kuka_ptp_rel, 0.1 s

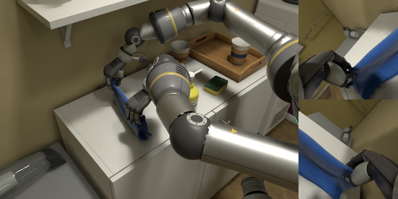R joints -41 130 50 77 124 -37 -22, 768 -296 88, 0 0 -100, 83 55 0, 1, tips 13 35 102, 19 49 105, 4 47 104, -10 43 102, -23 44 92. L joints 120 -9 -97 74 62 -100 114, 665 -140 87, 0 0 -100, -83 -55 0, 4, tips 16 -35 102, 19 -52 106, 3 -51 105, -11 -45 103, -23 -46 92. Torso joints 155. Camera 557 488 696, 8 -76 -64, -100 -10 -1

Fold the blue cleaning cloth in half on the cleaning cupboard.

R: PTP_REL {A1 -0.07, A2 0.03, A3 0.01, A4 -0.04, A5 0.02, A6 0.05, A7 -0.03}
R: GRIP(0.0)
L: PTP_REL {A1 -0.01, A2 0.06, A3 0.01, A4 0.02, A5 -0.02, A6 0.01, A7 -0.04}
L: GRIP(0.0)
